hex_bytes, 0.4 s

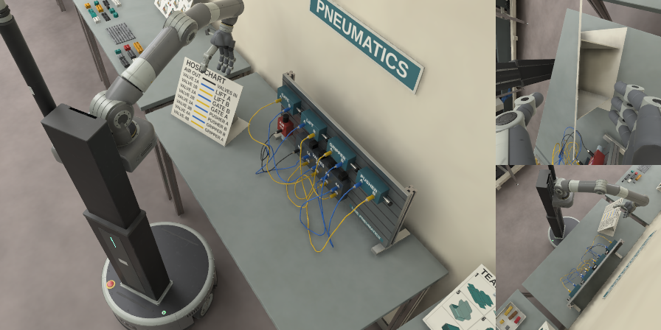R -181 1240 1630, -32 86 -40, 55 51 66, 126, tips 0 -77 176, 30 72 178, 0 72 178, -30 72 178. Base. Camera 1515, -2 76 64, 100 2 0

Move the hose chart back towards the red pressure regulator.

7FD7FE97980080080059C80086A80480074C80180074480180074C801800800800
